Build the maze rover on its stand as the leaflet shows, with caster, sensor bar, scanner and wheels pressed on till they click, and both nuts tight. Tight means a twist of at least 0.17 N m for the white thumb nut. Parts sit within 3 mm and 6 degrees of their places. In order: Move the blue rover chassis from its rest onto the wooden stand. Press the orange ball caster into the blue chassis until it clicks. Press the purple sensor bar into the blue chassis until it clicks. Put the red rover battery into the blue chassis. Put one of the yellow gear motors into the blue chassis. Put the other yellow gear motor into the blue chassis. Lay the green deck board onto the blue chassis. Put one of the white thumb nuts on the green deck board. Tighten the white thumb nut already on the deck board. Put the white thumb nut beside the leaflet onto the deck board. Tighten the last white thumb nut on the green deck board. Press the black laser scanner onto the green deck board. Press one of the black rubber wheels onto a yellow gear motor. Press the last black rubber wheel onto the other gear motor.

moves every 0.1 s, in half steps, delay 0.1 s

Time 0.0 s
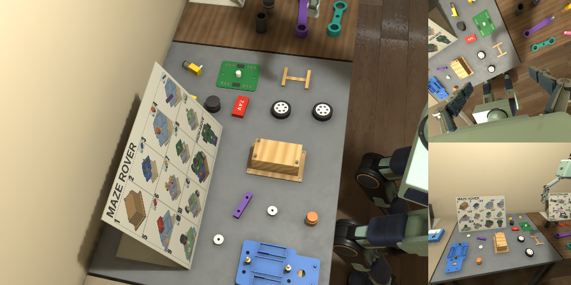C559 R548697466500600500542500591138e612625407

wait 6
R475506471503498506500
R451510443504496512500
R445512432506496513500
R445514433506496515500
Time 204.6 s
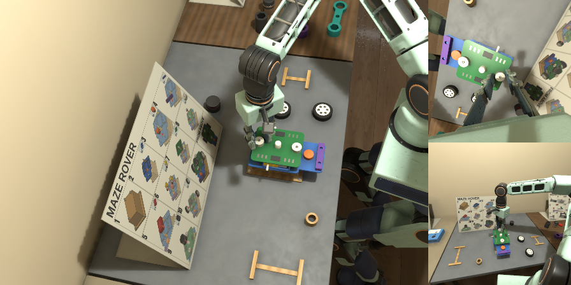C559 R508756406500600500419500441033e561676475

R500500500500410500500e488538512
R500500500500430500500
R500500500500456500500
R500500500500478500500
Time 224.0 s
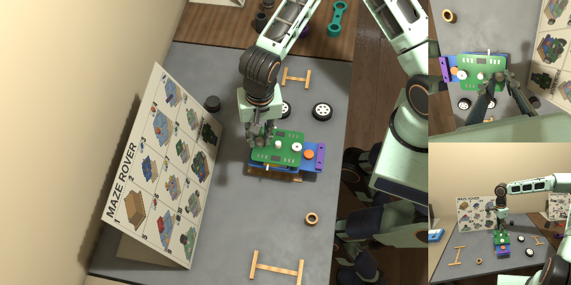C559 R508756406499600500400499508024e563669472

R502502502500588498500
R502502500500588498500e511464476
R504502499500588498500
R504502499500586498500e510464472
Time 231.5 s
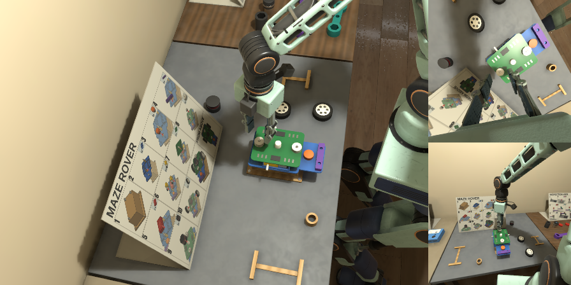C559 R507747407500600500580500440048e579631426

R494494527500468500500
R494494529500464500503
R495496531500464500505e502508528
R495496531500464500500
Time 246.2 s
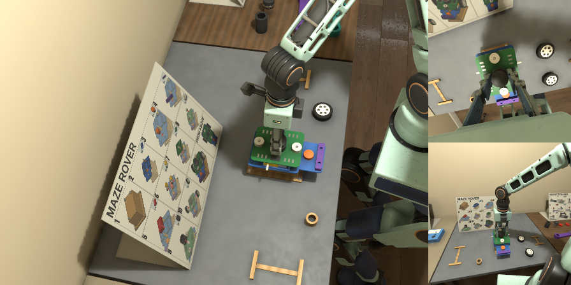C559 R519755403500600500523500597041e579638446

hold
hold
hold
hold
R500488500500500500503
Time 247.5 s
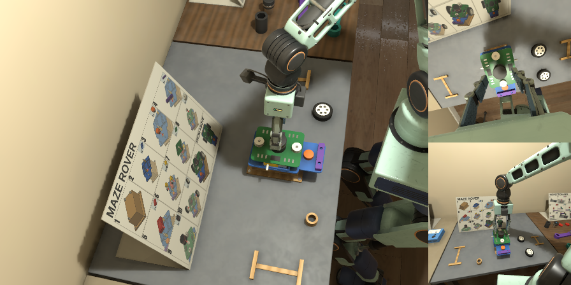C559 R519744403499600500522500597066e587635445

hold
R502502514500492502504
R505502532501484508500e527510530
R509502543500478510500
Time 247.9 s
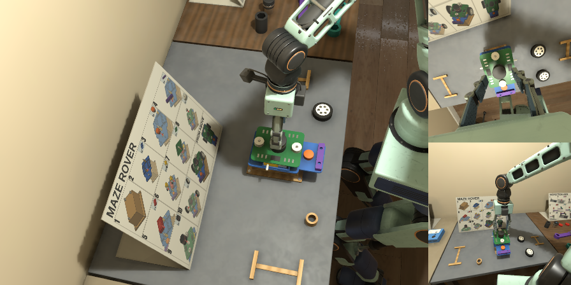C559 R519744405498600500518500598069e589636449

R510504549498474512500
R509506557500470514500
R511506561500470514504
R511504559500470514500
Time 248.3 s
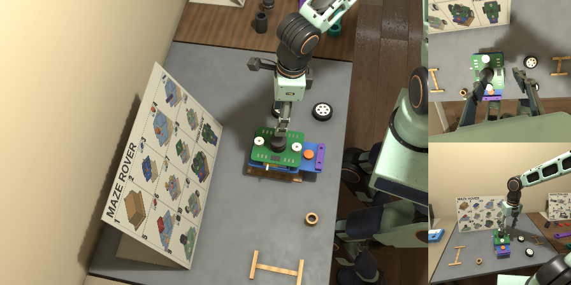C559 R521745415489599498501502600070e598640457

R511504557500470514500
R511506557500470514500
R511510557500472514500
R510522551496474517500
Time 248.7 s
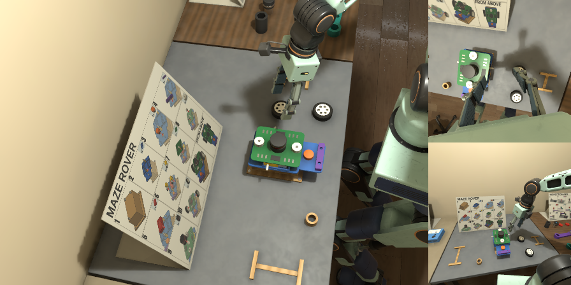C559 R523746428479598494477501597074e613650469

R507538543493474517505e560580551
R504544542491476520500
R504544540491476520500
R505542536493478517497
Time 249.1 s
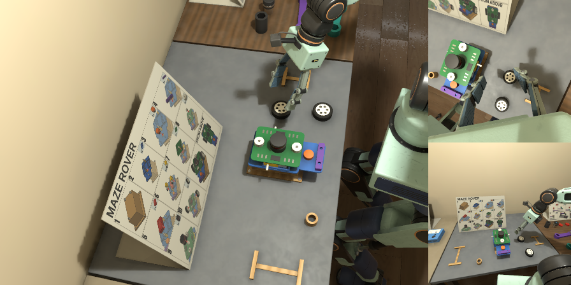C559 R525753439468593483458502591079e628667480

R503544532494480515500
R503548518496486513500e527570518
R501548506497494507500
R500540500499496504500
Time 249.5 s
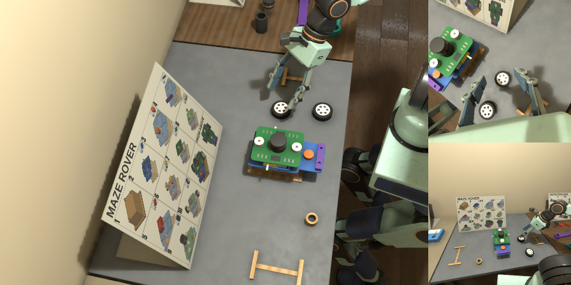C559 R526763445460588473444501583076e637686486

R502528500
hold
R502502500500500500500
R500500500
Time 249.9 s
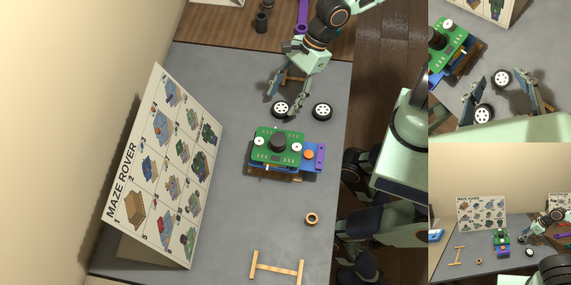C559 R526770445459586471443500582076e638690487

hold
R500502500500500500497
R500516502
R498530502500500500497
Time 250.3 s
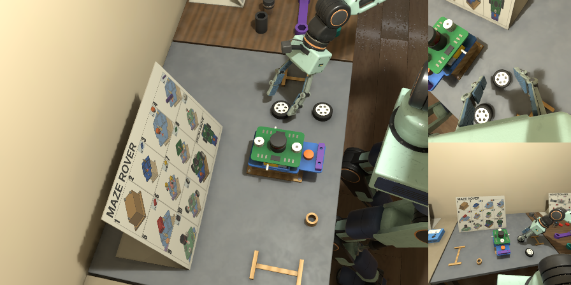C559 R526770445459586471443500582073e638691488

R498532500
R500528498e491514505
R500522498
R498516500
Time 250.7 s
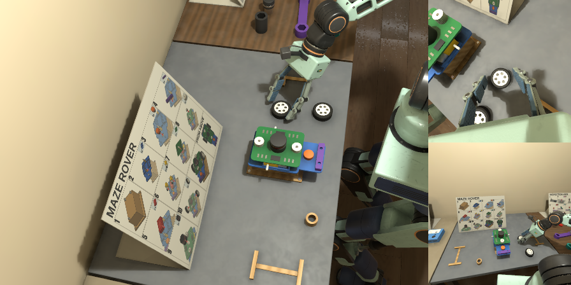C559 R526776445459586471442500582071e636693489

R500508502
R500502502500500500503
R500500500500500500503
hold
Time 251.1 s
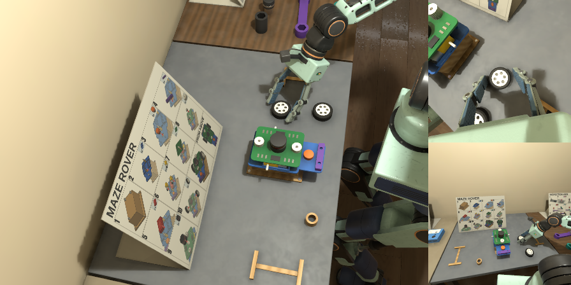C559 R525778445459586471442500582074e636694489

R500500500500500500496
hold
hold
R500500500500500500473
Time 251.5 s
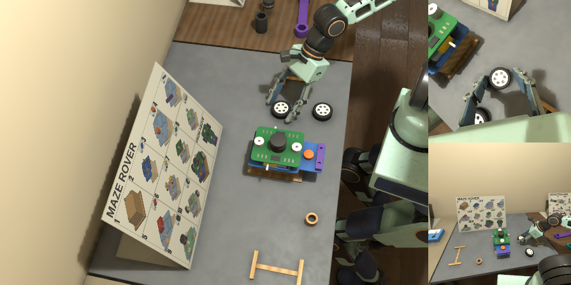C559 R525779445459586471442500582070e636694489

hold
hold
hold
hold
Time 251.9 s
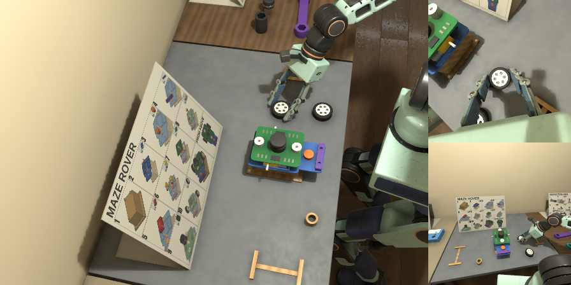C559 R525779445459586471442500582055e636694489

hold
hold
hold
R502484500
R502470500500500498500
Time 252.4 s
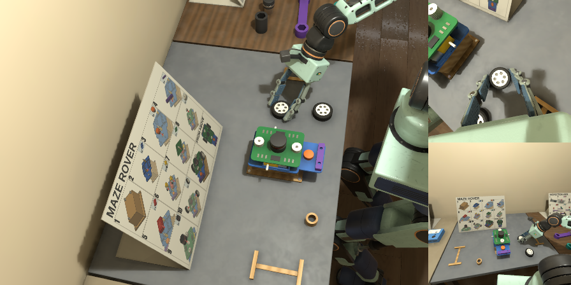C559 R525779445459586471442500582054e636694489

R502472500499504496500
R498480500495508493500
R498488498490514487500e484492502
R498494498487520484500
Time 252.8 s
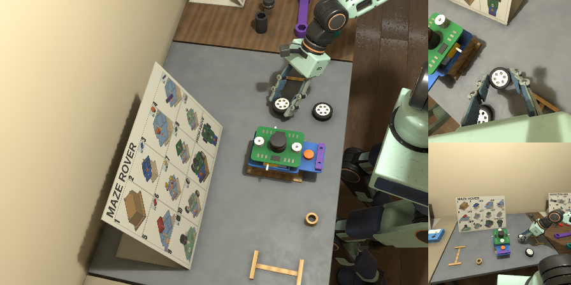C559 R526773445461587471445503584054e635690488

R500494498487522480500
R500494498486524478500
R498494498487524480500
R497496496485524480500
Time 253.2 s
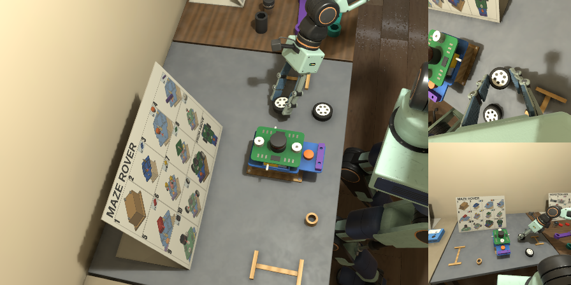C559 R525771444470590468464521591054e628685489

R499496496485524478500e473494506
R498494498485524478500
R497494496485524478500
R499494496486524478500
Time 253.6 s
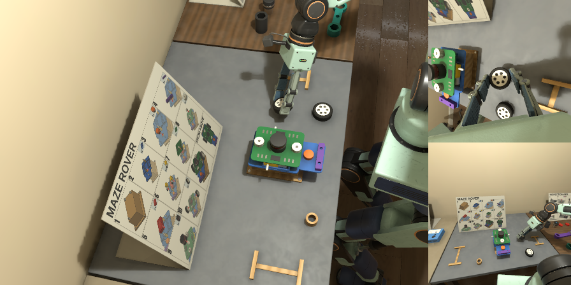C559 R525770444477590463483534592054e624684489

R499494496487524480500
R498494498487524480500
R498494498485524478500
R499494496485524478500e482502503
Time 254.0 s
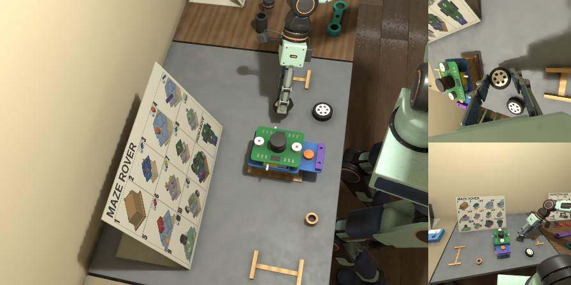C559 R525768443485588456510546588054e617681490

R499494496485526478500
R497494496486526478500
R497494496487524480500
R499494496485524480500
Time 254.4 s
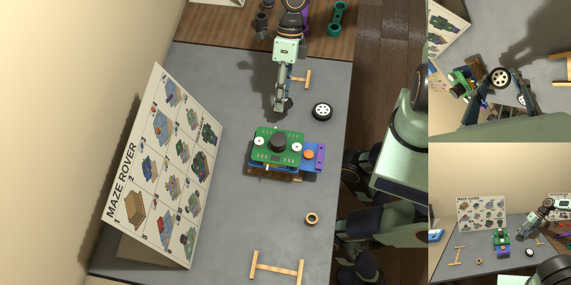C559 R524767442490585449532551580054e614681490

R500492498485524478500e488506504
R498494498485524478500
R497494496486524478500
R497492494486524478500
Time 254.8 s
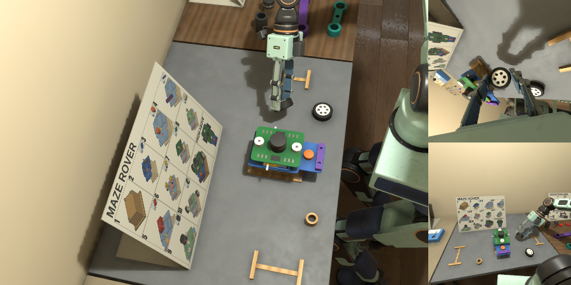C559 R524766442494580440557552564054e611681490

R497496492486524478500
R497500492485524480500
R498500490485524480500e499512504
R498500490485524480500
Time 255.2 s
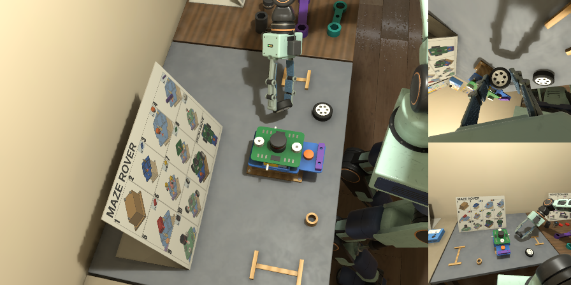C559 R523765440495574433576547546054e609682491

R498500490486524478500
R497502490486524478500
R496502488485526478500
R498500488485526480500
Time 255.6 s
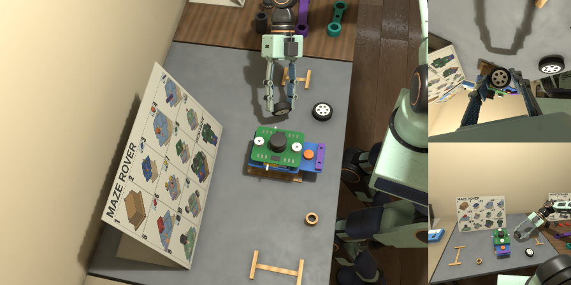C559 R522765438493567426589537525054e608683491

R498500490487524480500e507508503
R498502490485524478500
R497502490485524478500
R497500490487524480500
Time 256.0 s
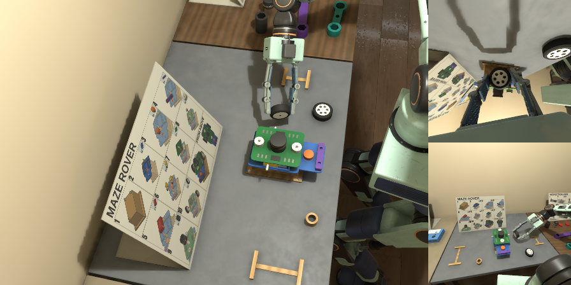C559 R522765435490560421597525506054e609685492

R498498490487524480500
R501500492487524480500
R501502492487520484500
R499502494490514487500
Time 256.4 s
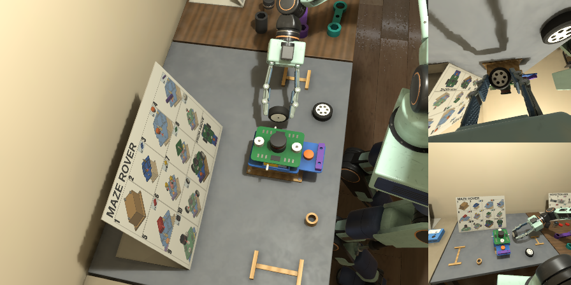C559 R522765433483553417599507484054e610684491

R499500496495510491500
R499500496497508494500
R500500498497504496500
R500500500
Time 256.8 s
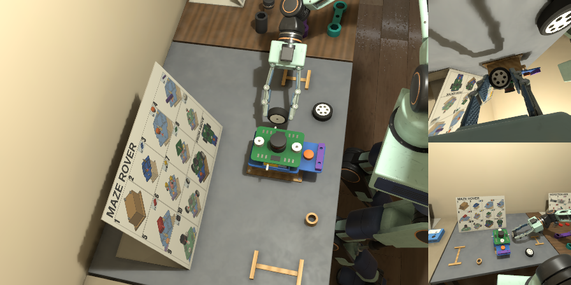C559 R521765432480551416597500477054e611684491

hold
hold
hold
R499500496
R498498490
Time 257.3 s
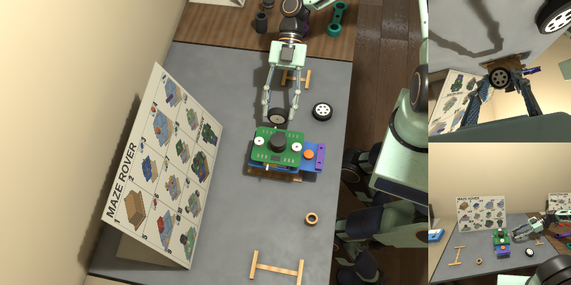C559 R521765432480551416597499477054e611684491

R498498488e500504502
R497500490
R497500490
R496500488
